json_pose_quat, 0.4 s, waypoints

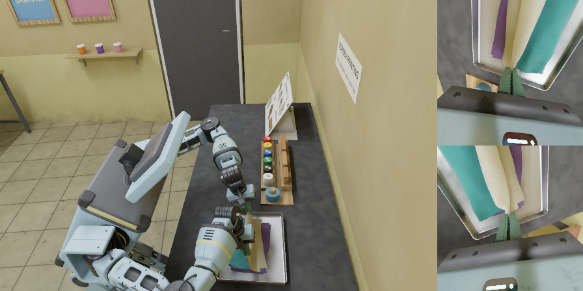R 545 -107 103, 28 0 -96, 96 0 28, 3. L 544 100 105, 28 0 -96, -96 0 -28, 3. Base. Camera 611 -831 1112, -14 80 -58, 99 12 -9
{"right": {"position": [0.545, -0.107, 0.103], "rotation": [0.099, 0.702, 0.699, 0.098], "gripper": 0.003}, "left": {"position": [0.544, 0.100, 0.105], "rotation": [0.100, -0.699, 0.701, -0.097], "gripper": 0.003}, "base": [0.000, 0.000, 0.000]}

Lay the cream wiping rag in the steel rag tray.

{"right": {"position": [0.520, -0.105, 0.082], "rotation": [0.114, 0.699, 0.696, 0.114], "gripper": 0.001}, "left": {"position": [0.523, 0.100, 0.085], "rotation": [0.115, -0.697, 0.699, -0.112], "gripper": 0.000}}
